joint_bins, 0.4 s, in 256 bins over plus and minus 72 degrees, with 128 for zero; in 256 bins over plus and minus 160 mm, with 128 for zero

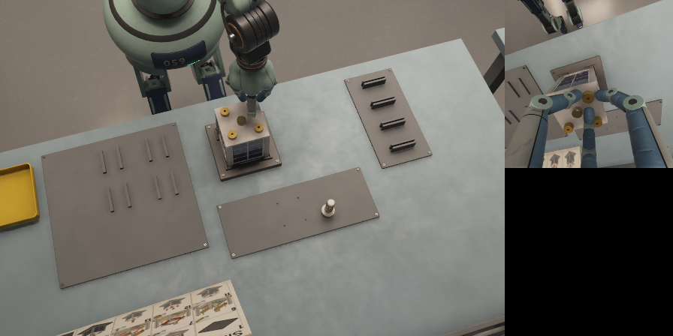R joints -18 7 123 -4 43 -23, 351 113 143, 0 0 -100, 73 68 0, 25, tips 0 -20 146, 17 10 146, -18 11 146. Torso joints 280. Base. Camera 934 -64 1136, -39 12 -91, 29 96 0

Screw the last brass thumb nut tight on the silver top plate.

128 128 127 128 129 39 44 128 128 128 128 128 128 128 128 128 128 128 128 128
